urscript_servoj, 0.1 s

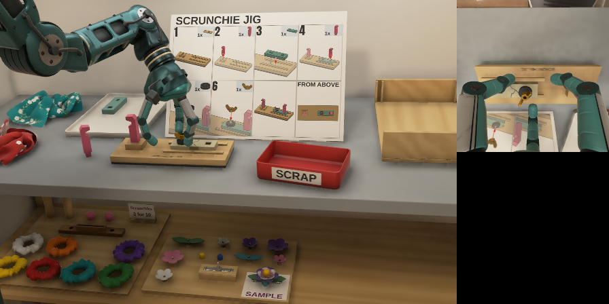R joints 16 20 74 -40 -98 -85, 444 -180 61, 0 0 -100, 42 91 0, 69, tips 0 -43 152, 37 22 153, -37 21 153. Torso joints 808. Camera -575 -635 541, 86 28 -43, 28 -96 -6
servoj([0.2836, 0.3405, 1.2845, -0.7009, -1.7080, -1.4912])
rq_move(135)
set_thumb([0.000, -0.043, 0.152])
set_index([0.037, 0.022, 0.153])
set_middle([-0.037, 0.021, 0.153])
set_torso([0.808])

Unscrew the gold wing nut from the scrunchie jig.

servoj([0.2915, 0.3812, 1.2168, -0.6986, -1.6809, -1.4779])
set_thumb([0.000, -0.044, 0.152])
set_index([0.038, 0.022, 0.153])
set_middle([-0.037, 0.021, 0.152])
